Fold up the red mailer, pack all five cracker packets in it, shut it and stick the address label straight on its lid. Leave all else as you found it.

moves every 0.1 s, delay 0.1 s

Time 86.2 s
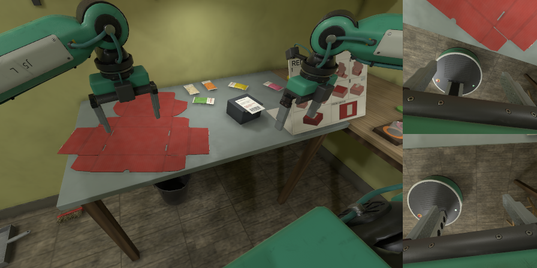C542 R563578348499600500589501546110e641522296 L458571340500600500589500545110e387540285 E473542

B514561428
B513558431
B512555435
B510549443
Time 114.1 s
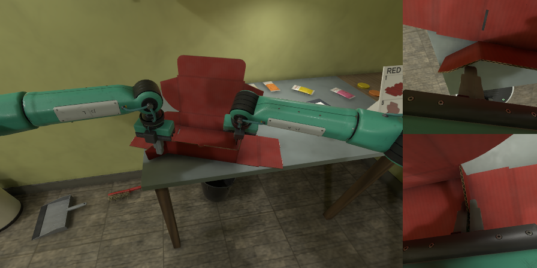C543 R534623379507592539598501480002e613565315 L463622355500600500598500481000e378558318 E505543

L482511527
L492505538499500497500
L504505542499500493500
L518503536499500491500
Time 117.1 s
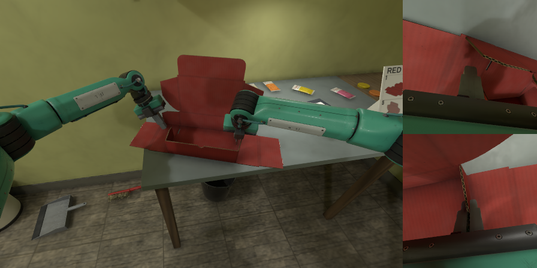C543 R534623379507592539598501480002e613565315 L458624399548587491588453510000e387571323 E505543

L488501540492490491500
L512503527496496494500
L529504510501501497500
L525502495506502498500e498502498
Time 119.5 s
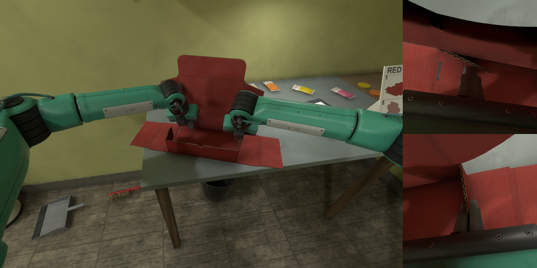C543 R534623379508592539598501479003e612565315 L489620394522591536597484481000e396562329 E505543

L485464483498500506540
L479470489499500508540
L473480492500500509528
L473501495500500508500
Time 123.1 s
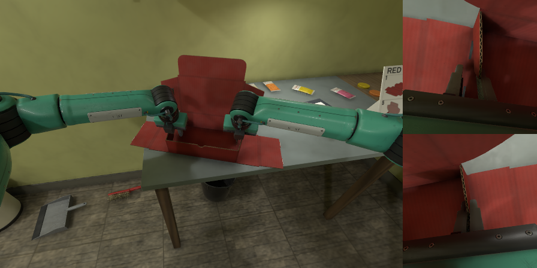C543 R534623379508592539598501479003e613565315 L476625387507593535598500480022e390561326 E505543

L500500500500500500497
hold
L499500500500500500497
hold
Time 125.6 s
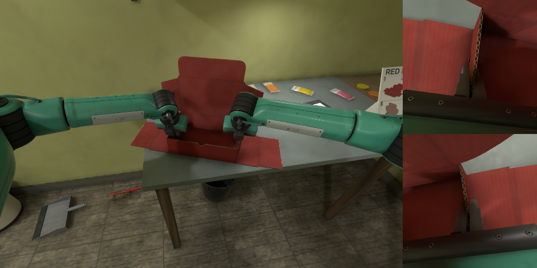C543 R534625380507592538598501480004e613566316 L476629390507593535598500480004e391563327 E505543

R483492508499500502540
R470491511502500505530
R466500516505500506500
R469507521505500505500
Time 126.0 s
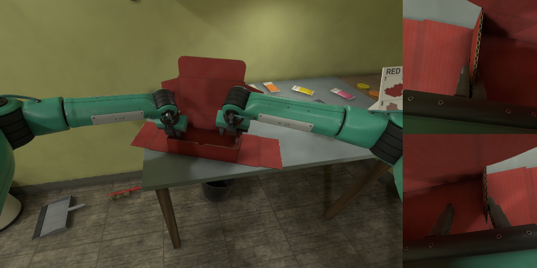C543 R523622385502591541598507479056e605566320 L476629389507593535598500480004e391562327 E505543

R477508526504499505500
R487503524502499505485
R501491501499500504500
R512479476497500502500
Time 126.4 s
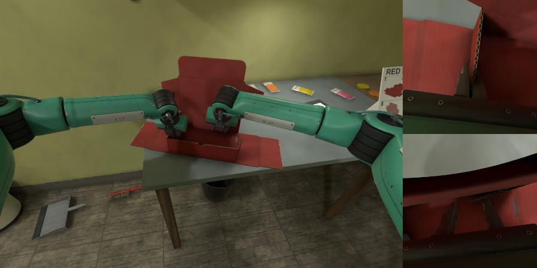C543 R517623391496591542597514480041e601568321 L476629389507593535598500480004e392562326 E505543

R519468473495499501500
R522463480492499501506
R528468484490499501500
R535478484489499500505
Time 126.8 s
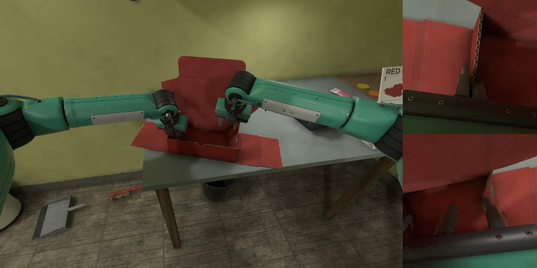C543 R527608381494594533597513480047e611561317 L476629389507593535598500480004e392562327 E505543

R542488483489499500500
R546495482489499501500
R547503484490499501500
R547510487491499501500
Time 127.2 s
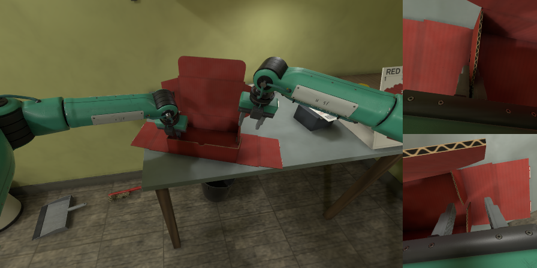C543 R546606374493598518597511480050e624560308 L476629389507593535598500480004e391562327 E505543

R544518489492499501500
R541524490492499500500
R534531492493499500500
R528536494494500501500
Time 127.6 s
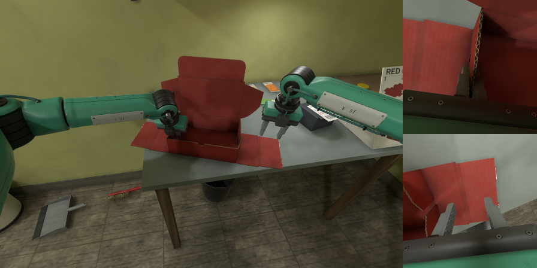C543 R564616370492599507598510480050e634565300 L476629389507593535598500480004e391562327 E505543

R520534496495500501500
R512528497497500500500
R505523499499500500500
R501518500
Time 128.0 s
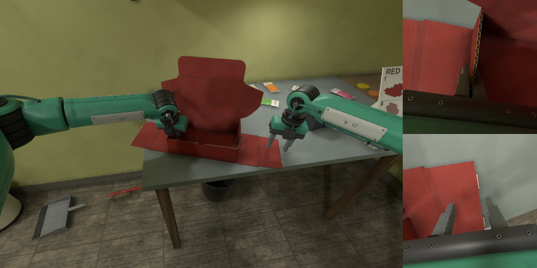C543 R570629369490600502597510480050e636570297 L476629389507593535598500480004e391562327 E505543

R499511501
hold
hold
R496506501
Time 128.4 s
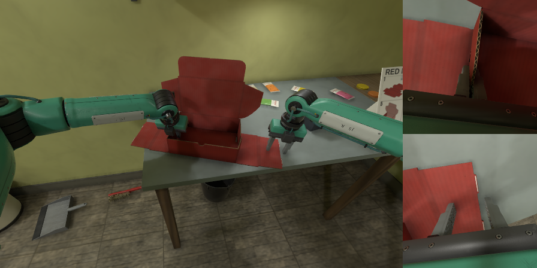C543 R570630369492600502598509480050e635571298 L476629390507593535598500480004e391563327 E505543

R493505502
R490505502
R488504502 L502514500
R489501502
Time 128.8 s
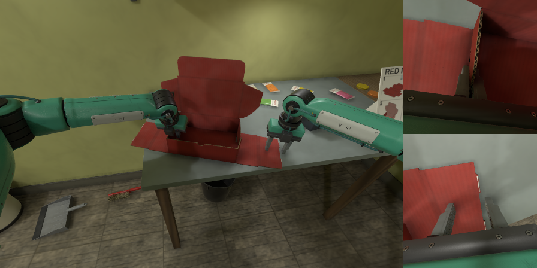C543 R568630370493600502598507479052e634571299 L476629390507593535598500480004e391563327 E505543

R492497501
R494493501
R493489501
R491486502
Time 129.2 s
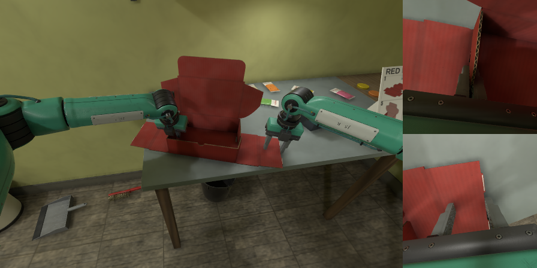C543 R567628370492600502598508479052e633570299 L476629389507593535598500480004e391562327 E505543

R488484503
R484483503
R481483504
R478485504
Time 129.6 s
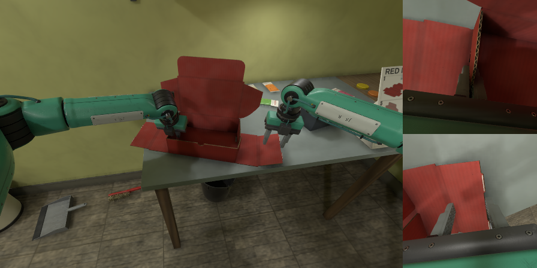C543 R564621370493600502598507479053e631567302 L475629390507593536598500480004e390563327 E505543

R480489504500499503477
R501491499
R523494495501500503460
R537506492
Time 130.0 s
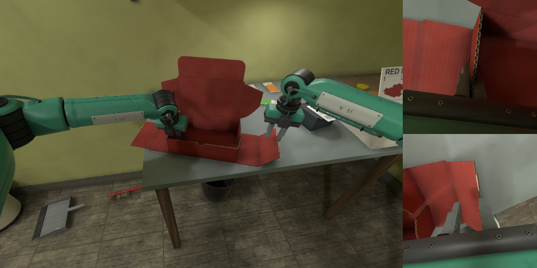C543 R567616370492600501598508480008e634565300 L476629389507593535598500480004e392562327 E505543

R538513491
R522512495
R506504499
hold
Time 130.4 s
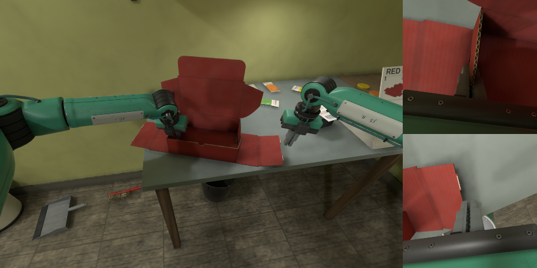C543 R577620367491600502597510480003e640567293 L476629389507593535598500480004e391562327 E505543

hold
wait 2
R500501501
hold
R500501501
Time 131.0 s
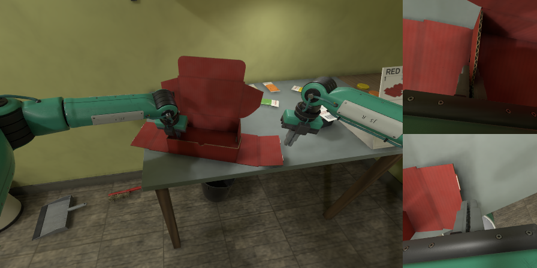C543 R578620368491600502597510480003e640567293 L476629389507593535598500480004e391562327 E505543

hold
hold
R498518502500500500495
R497533503500499499500
R494526504e494508506
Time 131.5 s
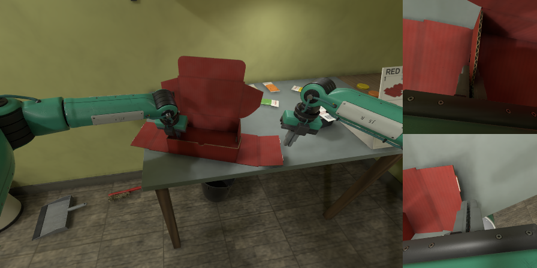C543 R577625368491600502598509480000e639570294 L476629390507593535598500480004e391562327 E505543

R491508503500500501500e495501506
R490495502501500504500
R490489502502500508500
R486488503504501512500
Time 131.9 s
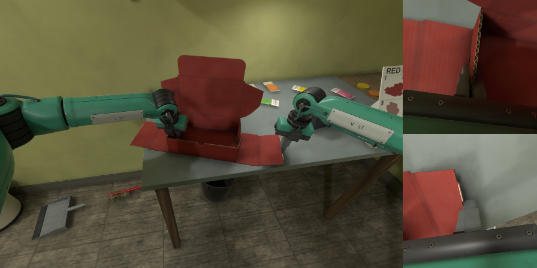C543 R574627369487599503597513480000e639569294 L476628389507593535598500480004e391562327 E505543

R481491504507501515500
R468502507509501516500
R457513509509502515500
R466506507508502509500
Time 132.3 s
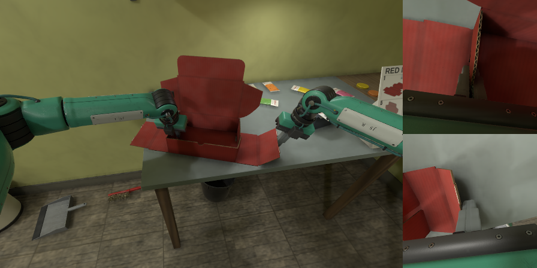C543 R565624372466593513592536481000e640574292 L475628390507593536598500480004e391562327 E505543

R482490505507503501500
R487474504508504497500
R482469505509504494500
R476469507510504491500
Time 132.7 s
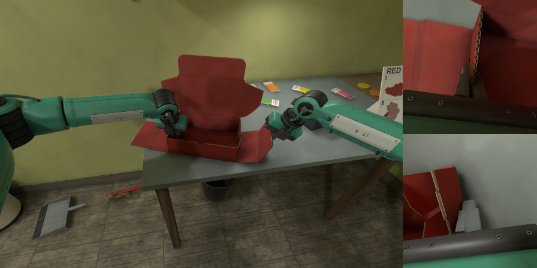C543 R556619373466591526590539481000e639571293 L476628389507593536598500480004e391562327 E505543

R471472508511504489514
R467481509510504488509
R466489510509503487512e467485532
R471497508507503487500
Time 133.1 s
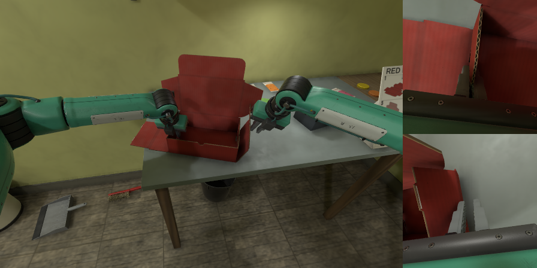C543 R543608377484589542595526481008e628565305 L476628390507593536598500480004e391562327 E505543

R479502505506502488522
R489502503504500492500
R497502500500500496500
hold
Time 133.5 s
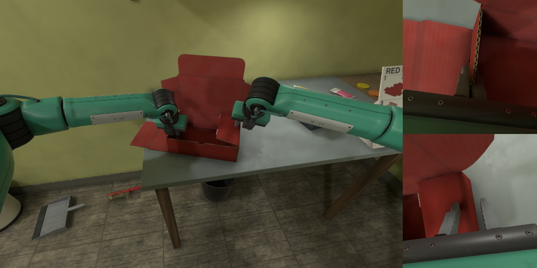C543 R537608378498587549597513480036e621562311 L476628390507593536598500480004e391562327 E505543

hold
R503503499
R505504499
R505504499
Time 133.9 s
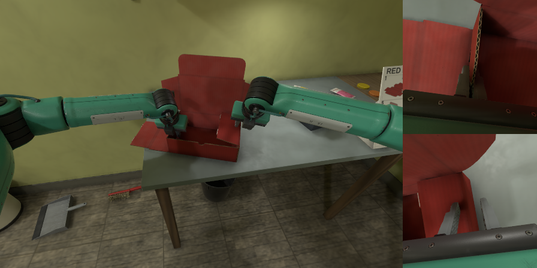C543 R537607378498587548597513480036e622562310 L476628390507593536598500480004e391562327 E505543

hold
hold
hold
R499509500499500496500
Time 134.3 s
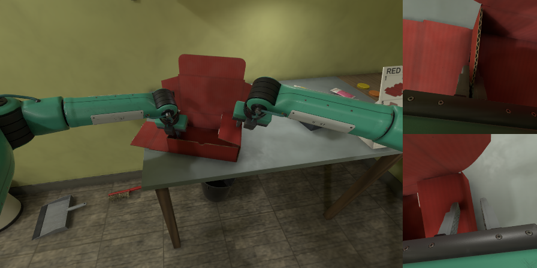C543 R538607378498587549597513480036e622562310 L476628390507593536598500480004e391562327 E505543

R496514500498500493494
R493519501497500493500
R491523502497500494493
R492526502498500495500
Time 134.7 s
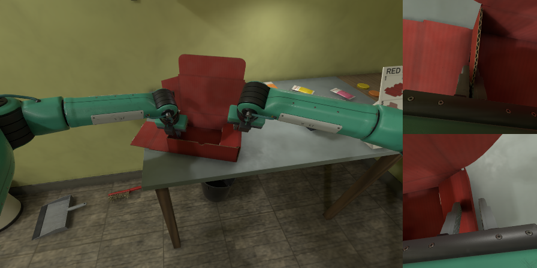C543 R534613379505588548598505480028e616563314 L476628390507593536598500480004e392562327 E505543

R496529502498500495504
R498526501
R500522500499500498500
R506512499
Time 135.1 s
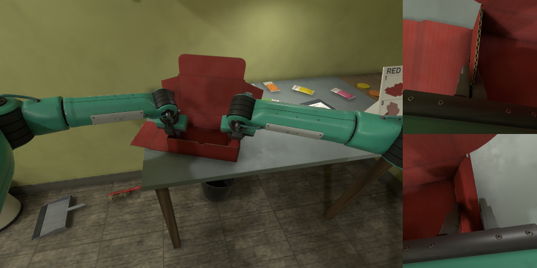C543 R532623379509588546598500480033e612567316 L476628389507593536598500480004e391562327 E505543

R510502498
R509499499
R507499500500501500466
hold
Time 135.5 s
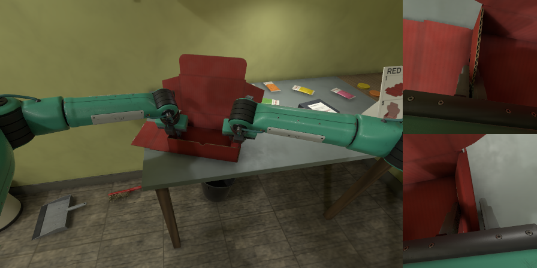C543 R534624378508588546598501480027e614568315 L477628389508593536598499480004e392562327 E505543

hold
R501501500499500498500
hold
hold
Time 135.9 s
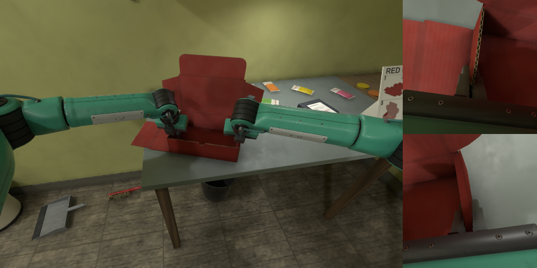C543 R535624378508588546598501481009e615567314 L476628390508593536598500480004e391562327 E505543

R500503501
R500508501
R499513501499501499506
R499518501
R499523501
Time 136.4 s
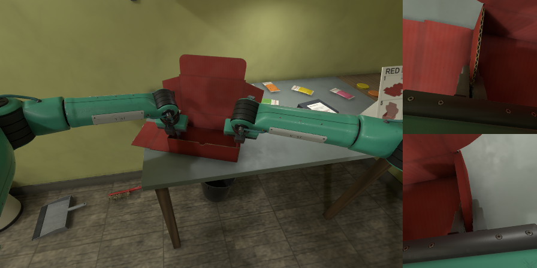C542 R535625379508588546598501481009e614568315 L476628390508593536598500480004e391563328 E505543

R500522501
R500520501
hold
hold
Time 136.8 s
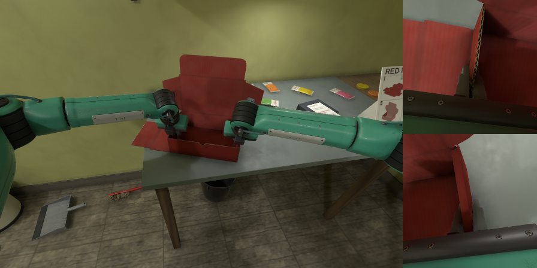C542 R535627379508589545598501481010e614569315 L476628391508593536598500480004e392563328 E505543

hold
hold
hold
L500507499499500501514
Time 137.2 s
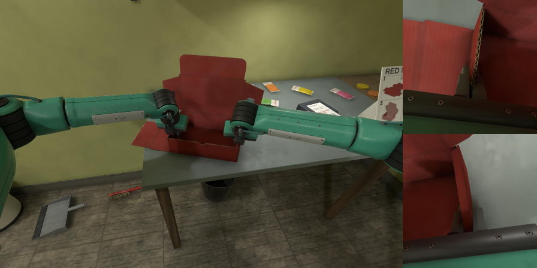C542 R535627379508589545598501481009e614569315 L476628391508593536598500480004e392563328 E505543

L499497499499500501530
L496479500
L494459502499499499515
L494452501497499499500
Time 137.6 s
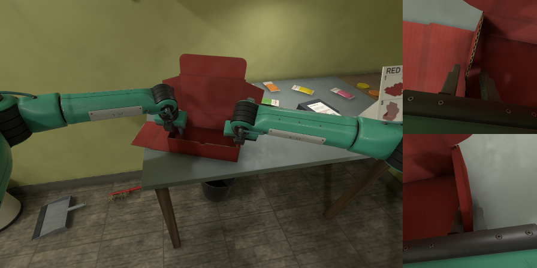C543 R535626378508589545598501481009e614569315 L475619390507593535598500481042e390558326 E505543

R499517501501501499490 L494456500494500498497
R499514501 L487468503490500496500
R499511501 L477482506488501496489
L466494509489501497500
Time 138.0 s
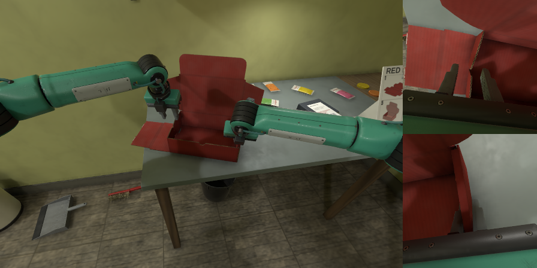C543 R535626378508589545598501481009e614569314 L469604391512597523598493480030e387553324 E505543

L457502511491500498490e487501492
L454508510492500500500
L455512508493501501491
L456518508494501501500
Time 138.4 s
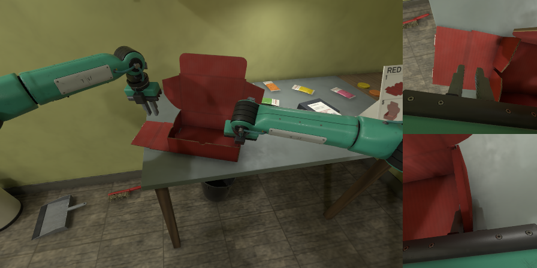C543 R535626378508589545598501481009e615568314 L449606395513599510598489481011e380554320 E505543

L458522507494501502496
L463528506494500502500
L468533506494500502495
L477531505496501501500
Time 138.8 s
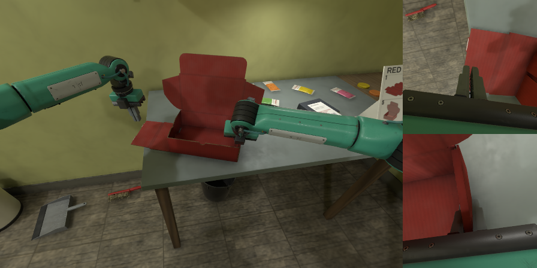C543 R535626378508589545598501481009e615568314 L432618398511599501598489481000e378559318 E505543

L486524503498501501500
L493513501499500501500
hold
hold
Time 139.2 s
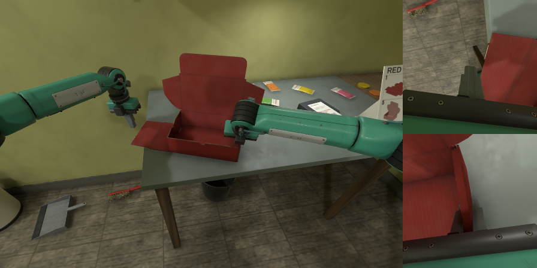C543 R535626378508589545598501481009e615568314 L429625398510599498598490481000e378562318 E505543

L504515499
L508528499
L511522498e508506506
L512506498
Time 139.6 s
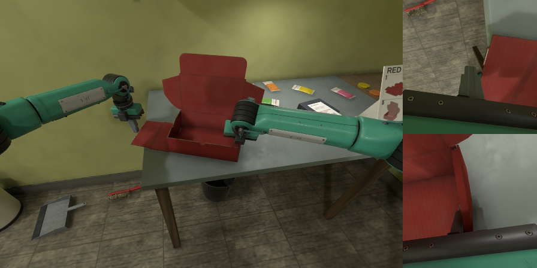C543 R535626378508589545598501481009e615568314 L432633398510599498598490481000e380565319 E505543

R500510501 L509496498
L504492499
L504490499499500498500
L505489499499500497500
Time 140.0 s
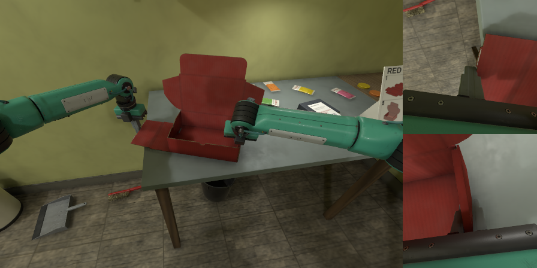C543 R535626378508589545598501481009e615569314 L434631398511599498598489481000e381563320 E505543

L507488499499500497500
L508489498499500496500
L507493499
hold
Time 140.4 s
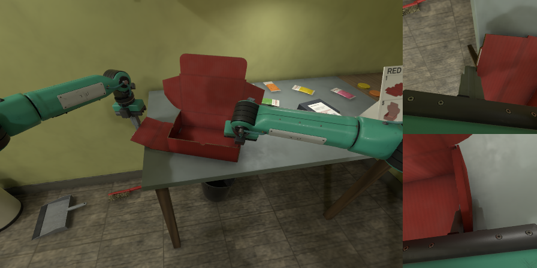C543 R535626378508589545598501481009e615569314 L435627397514599497597485481000e380563319 E505543

hold
hold
L512493498501500491500
L521488496501499483500
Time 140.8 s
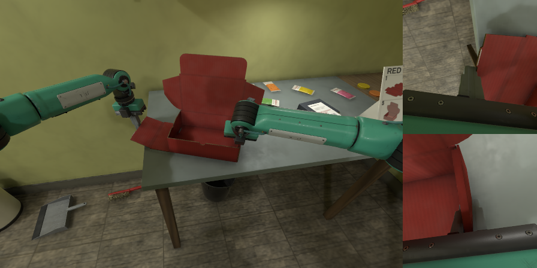C543 R535626378508589545598501481009e615569314 L436625397519598498596481481000e379563318 E505543

L535498493501498481500
L546509490502498483500
L537505493504498489500
L516487498507497495500
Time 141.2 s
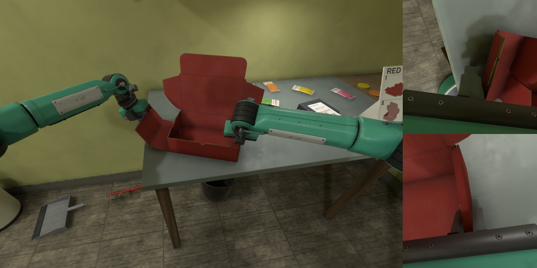C543 R535626378508589545598501481009e615568314 L450625394541591502590460482000e376568316 E505543

L513475498509497499500
L518469498510496502500
L525468497512495504500
L529473496514496506514e504480505
